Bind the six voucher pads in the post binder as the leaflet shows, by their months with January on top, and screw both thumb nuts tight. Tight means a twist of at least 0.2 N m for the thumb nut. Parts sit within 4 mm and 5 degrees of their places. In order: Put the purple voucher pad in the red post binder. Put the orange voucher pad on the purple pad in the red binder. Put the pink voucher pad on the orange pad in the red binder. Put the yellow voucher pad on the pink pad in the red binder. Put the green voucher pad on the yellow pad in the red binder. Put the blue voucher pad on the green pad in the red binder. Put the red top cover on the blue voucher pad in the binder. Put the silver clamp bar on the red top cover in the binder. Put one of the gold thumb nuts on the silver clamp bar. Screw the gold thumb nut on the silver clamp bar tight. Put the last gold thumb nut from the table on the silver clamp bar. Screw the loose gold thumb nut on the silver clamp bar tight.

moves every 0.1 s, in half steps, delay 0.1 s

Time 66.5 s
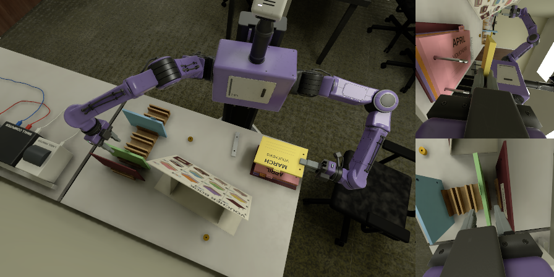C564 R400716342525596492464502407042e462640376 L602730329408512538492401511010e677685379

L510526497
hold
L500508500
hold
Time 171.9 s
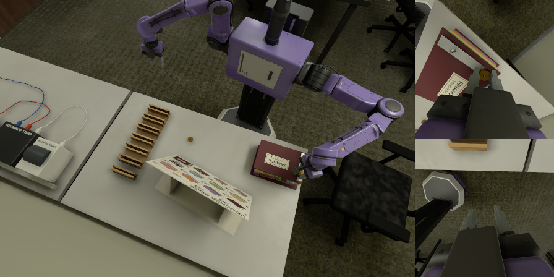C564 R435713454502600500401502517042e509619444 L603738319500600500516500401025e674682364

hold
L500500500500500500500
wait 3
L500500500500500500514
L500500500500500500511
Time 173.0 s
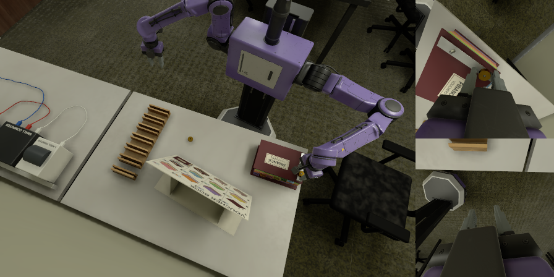C564 R435713454502600500401502517042e509619444 L603738319500600500515500401036e674682364

L500500502502410500500
L500500500500378500500
L500500500500366500500
L500500500500364500500
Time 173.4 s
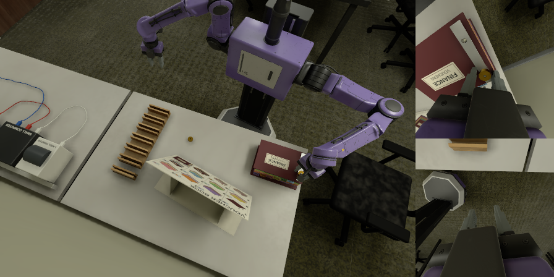C564 R435713454502600500401502517042e509619444 L603738319500600501561501421036e674681364

L500500500500364500500
L500500500500364500500
L500500500500364498500
L500500502500364498500
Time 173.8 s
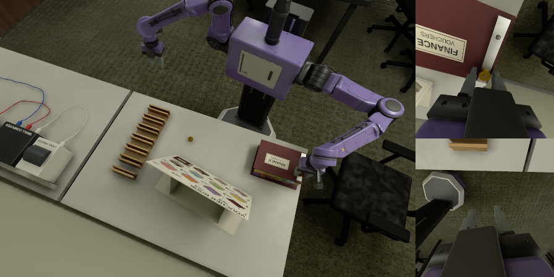C564 R435713454502600500401502517042e509619444 L603738318499600500599501487036e674681364

L500500500500364498500
L500500500500364500500
L500500500500364500500
L500498500500364500500
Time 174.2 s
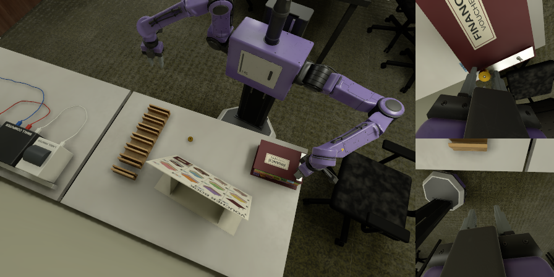C564 R435713454502600500401502517042e509619444 L603739318500600500580500561036e674681364

L500498500500364500500
L500500500500364500500
L500500500500374500500
L500500500500412500500
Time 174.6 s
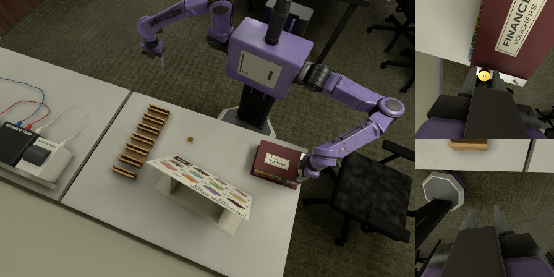C564 R435713454502600500401502517042e509619444 L604738318500600500514500599036e674680364

L500500500500454500500
L500500500500484500500
hold
hold
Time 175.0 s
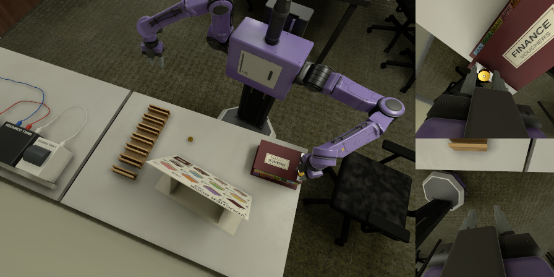C564 R435713454502600500401502517042e509619444 L604738318500600500484500599036e674680364

hold
hold
L500500500500500500464
hold
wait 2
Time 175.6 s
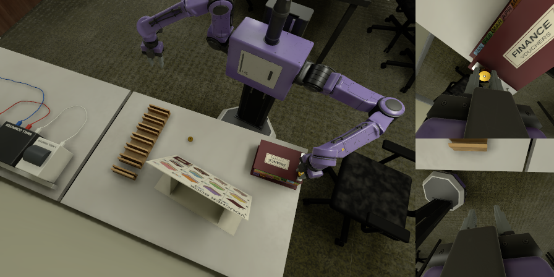C564 R435713454502600500401502517042e509619444 L604738318500600500484500599025e674680364

L500500500500510500500
L500500502500548500500
L500500502500590500500
L500500502502622500500
L500500502502632500500
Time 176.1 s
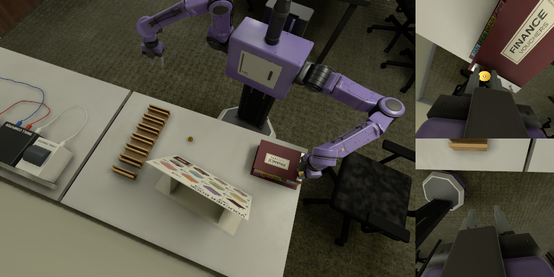C564 R435713454502600500401502517042e509619444 L604738318500600500505500600025e674680364

L500500502502636500500
L502500502502636500500
L502500502500636500500
L502500502500636500500
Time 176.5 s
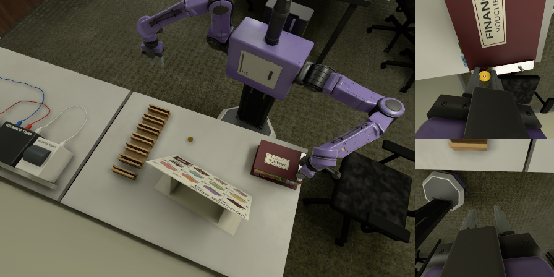C564 R435713454502600500401502517042e509619444 L604738318500600500573500568025e674681364

L502500502500636500500
L502500500500630500500
L502500500500606500500
L502500500500578498500
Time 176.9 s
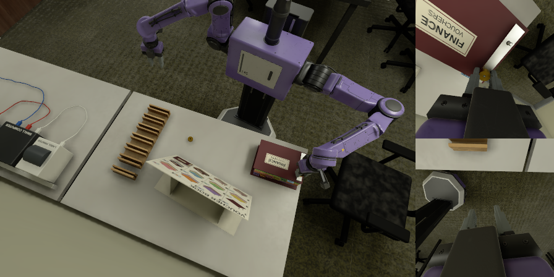C564 R435713454502600500401502517042e509619444 L603739318500600500600500498025e674681364

L500500500500488500500
hold
hold
hold
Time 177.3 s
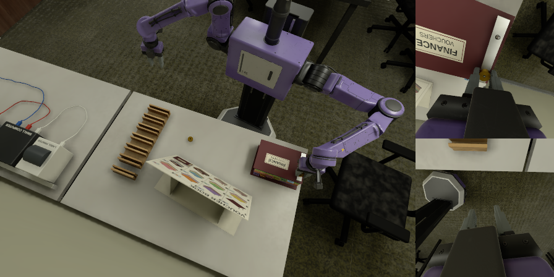C564 R435713454502600500401502517042e509619444 L603739319500600501598500482025e674681364

hold
L500500500500510500500
L500500500500520500500
L500500500500528500500
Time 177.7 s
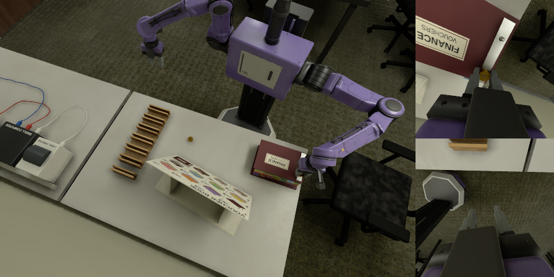C564 R435713454502600500401502517042e509619444 L603739318500600501599500486025e674681364

L500500500500528500500
L500500500500520500500
hold
hold
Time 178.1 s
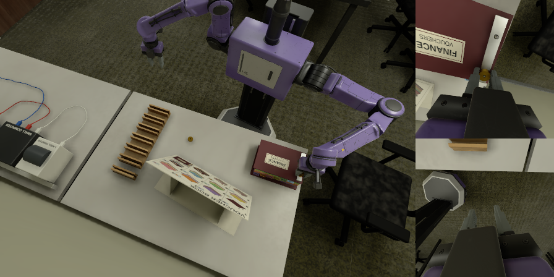C564 R435713454502600500401502517042e509619444 L603739319500600501596500473025e674681364

hold
L500500500500502500514
L500500500500502500511
hold
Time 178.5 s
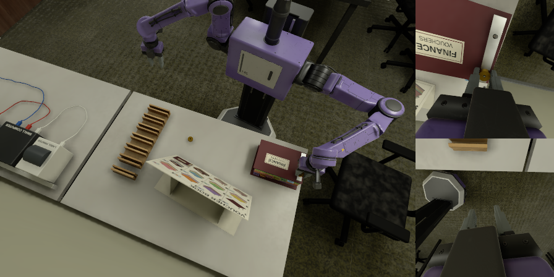C564 R435713454502600500401502517042e509619444 L603739318500600501596500471025e674681364

hold
hold
hold
L500482500
L496464504500494498500
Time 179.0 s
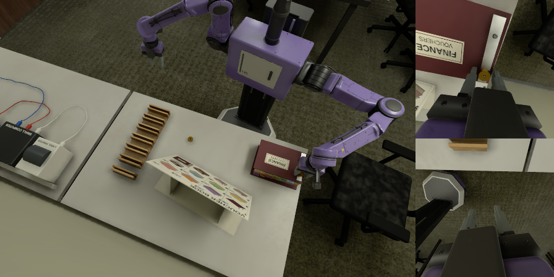C564 R435713454502600500401502517042e509619444 L603739318500600501596500471036e674681364

L465446515499470492500
L426444531499448486500
L386460546499434484500
L361482558501434486506e372370442
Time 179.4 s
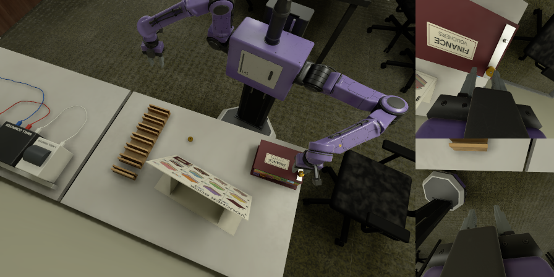C564 R435712454501600500401501517042e509619444 L597730321505600500599496488036e670673361

L347502563501438492500e355392447
L343514565500444496500e347416457
L341520566500446500500e342434466
L341524568500446502500e341452478
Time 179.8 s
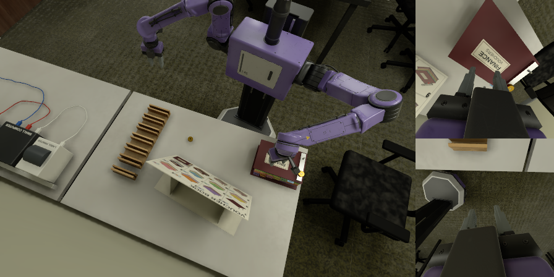C564 R435713454501600500401501517042e509619444 L572730331510599503597489523042e648653352

L341524568500446502500e342464488
L343524569498448502503e342476500
L343522567498448504500e345486511
L343524567498448504500e348496521
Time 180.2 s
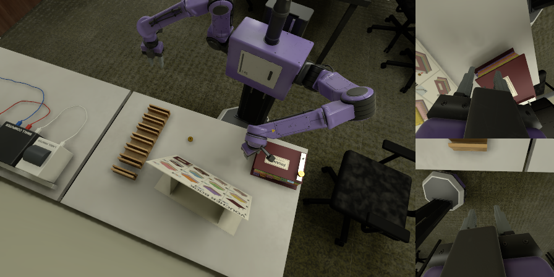C564 R435713454501600500401501517042e509619444 L546734341510599505585489551045e621646349

L341526566498448506500e351506531
L349526565498450506500e363520534
L390518548498464504500e415538510
L440510528498480504504e472558476
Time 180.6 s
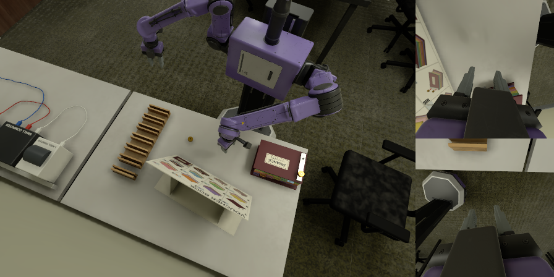C564 R435713454501600500401501517042e509619444 L521738352507600506567491574045e595646354

Le514574451
Le528584446
Le528590450
Le523596458
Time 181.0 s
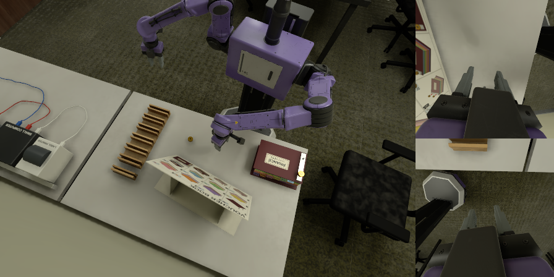C564 R435713454502600500401502517042e509619444 L516739354505600505563492578049e592657349

L500500500500500500500e519598465
L481504507500494500503e495588482
L438510524498476502500e449560508
L388520546496460504496e401532539
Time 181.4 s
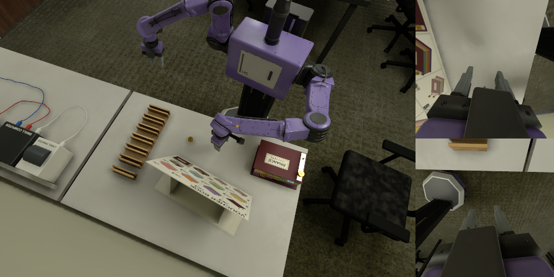C564 R435713454502600500401502517042e509620444 L515739355505600506561493579052e596672343

L357526564496448504500e371518565
L345530569494442506500e365514584
L349532567491436507500e368520599
L367532556491436507500e384530602
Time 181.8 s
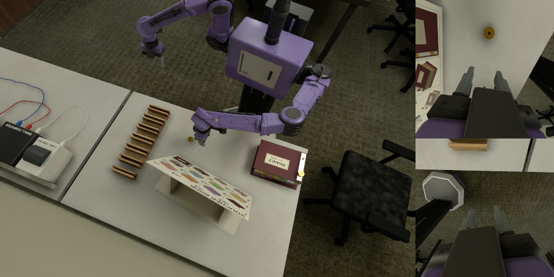C564 R434713455502600500401502517042e509619444 L492743364502600504536495593048e577677351

L405530543492444505500e418526584
L444524526494456504500e448520556
L475514512496474502500
hold
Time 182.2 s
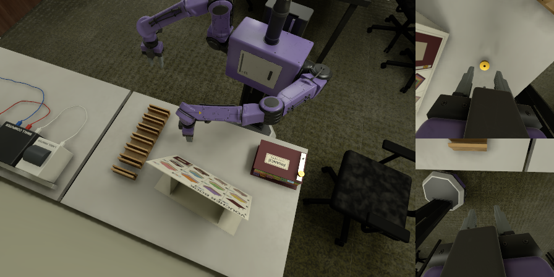C564 R434713455502600500401502517042e509619444 L477748371500600500506500600048e561682366

hold
hold
L498500500
hold
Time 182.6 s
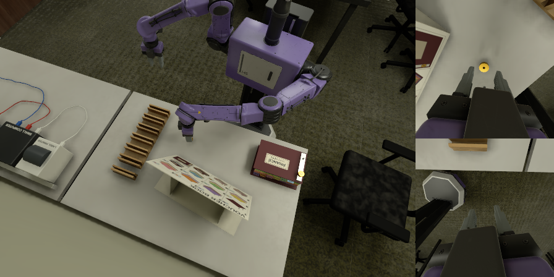C564 R435713454502600500401502517042e509620444 L477748371500600500503500600048e560682367

hold
hold
L502508500500508500500
L502520498500516500500
L502538498500528500500
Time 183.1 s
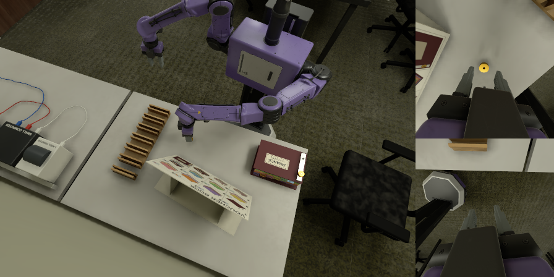C564 R435713454502600500401502517042e509620444 L477749371500600500504500600048e560682367

L502552496498534500500
L502552498498528500500
L502542498
L502524500500506500500
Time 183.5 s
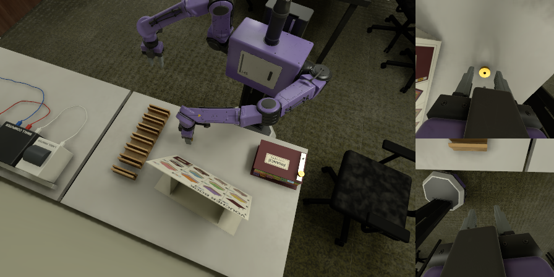C564 R435713454502600500401502517042e509620444 L477756370500600499520501598048e560686367

hold
hold
L500500500500500500460
L500500500500500500460
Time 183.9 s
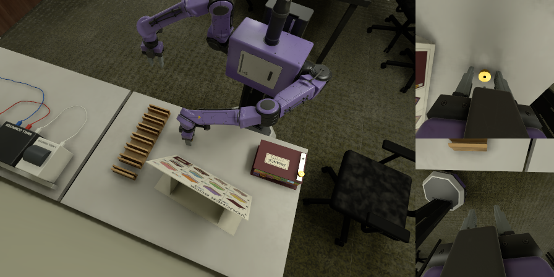C564 R435713454502600500401502517042e509620444 L477759370500600499523501597048e559688367

L500500500500500500460
L500500500500500500490
L500500500500500500490
L500500500500500500490
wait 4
L502486500500492500500
L510472499500482500500
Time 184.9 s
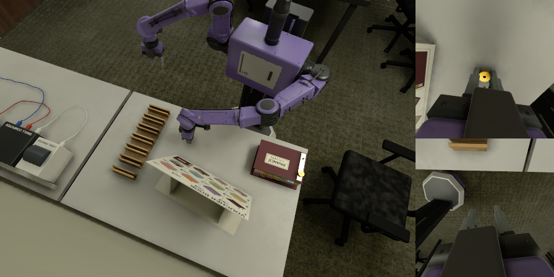C564 R435713454502600500401502517042e509620444 L477759370500600499523501597025e559688368

L545456489502456498500e542460451
L584448478502432496500e568442425
L623446467505418492500e597428409
L645448463505418490500e617422412
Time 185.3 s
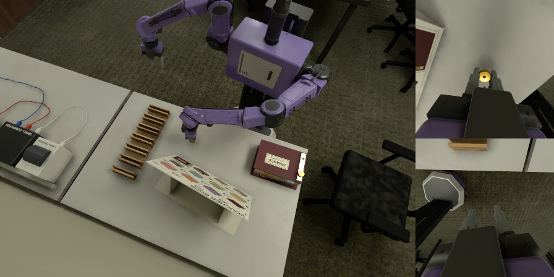C564 R434713455502600500401502517042e509619444 L483753369500600499503501600025e565682361

L657452461505422490500e628422423
L661454464505424490500e637426436
L663456464503426492500e644430450
L663458464502428494500e651436465
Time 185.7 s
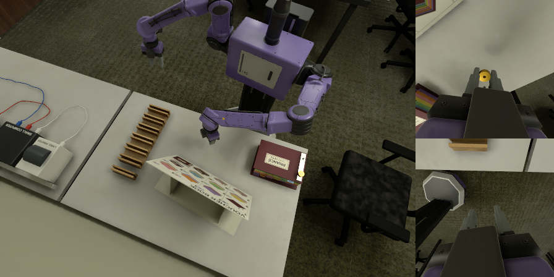C564 R435713454502600500401502517042e509619444 L507745363503600502459499591025e585669348

L663462464502430494500e656444479
L661462464502430496500e661454492
L661464464500430496500e668464504
L663466464498430498500e673478519
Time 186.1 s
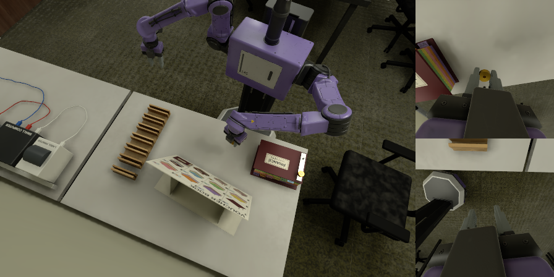C564 R435713454502600500401502517042e509620444 L534739357503600505426499567025e611659343

L663470462498428498500e678494533
L663474462498426498500e679514547
L663476464498426498500e676538561
L663478466498424498500e669568573
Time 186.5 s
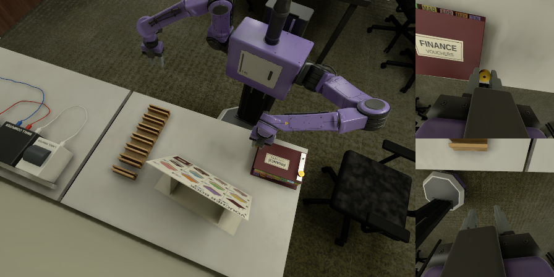C564 R435713454502600500401502517042e509619444 L561733351501600505405499532025e641658347

L659484464496424496500e659600580
L653490461496424496500
L637498460496428494500
L619502463496434496500
